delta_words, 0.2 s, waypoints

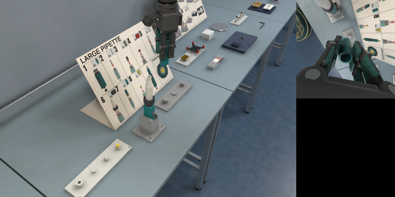R 57 472 814, 0 100 0, -28 0 96, 29. Camera 1554, 0 65 76, 100 0 0

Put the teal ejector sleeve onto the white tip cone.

R left 12 up 22 near 29 tipaway 0 close 10
